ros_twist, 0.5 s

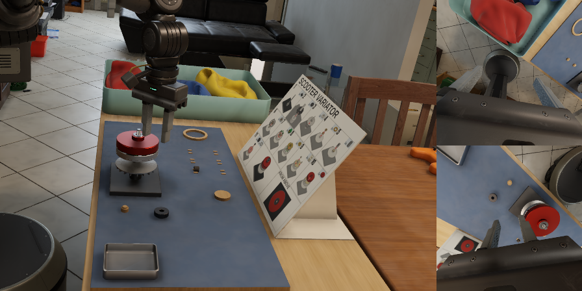R 281 -662 186, 0 1 -100, -49 87 0, 39. L 386 -28 324, 0 0 -100, 0 -100 0, 110. Base. Camera -190 -1580 623, 52 75 -40, 85 -52 13

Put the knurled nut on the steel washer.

right_twist: {linear: {x: -0.001, y: -0.101, z: -0.113}, angular: {x: -0.01, y: 0.00, z: 0.69}}
right_gripper: {position: 0.044}
left_twist: {linear: {x: 0.000, y: 0.000, z: 0.000}, angular: {x: 0.00, y: 0.00, z: 0.00}}
left_gripper: {position: 0.110}
cmd_vel: {linear: {x: 0.000, y: 0.000}, angular: {z: 0.000}}
